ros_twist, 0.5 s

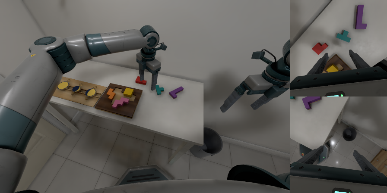R 358 -429 148, 0 0 -100, 0 -100 0, 128. L 602 -69 81, -1 1 -100, -83 -56 0, 89. Camera 130 -10 567, 61 -6 -79, -10 -100 0

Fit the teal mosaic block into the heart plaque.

right_twist: {linear: {x: 0.000, y: 0.000, z: 0.000}, angular: {x: 0.00, y: 0.00, z: 0.00}}
right_gripper: {position: 0.128}
left_twist: {linear: {x: 0.005, y: -0.085, z: -0.053}, angular: {x: 0.00, y: 0.01, z: -0.81}}
left_gripper: {position: 0.089}
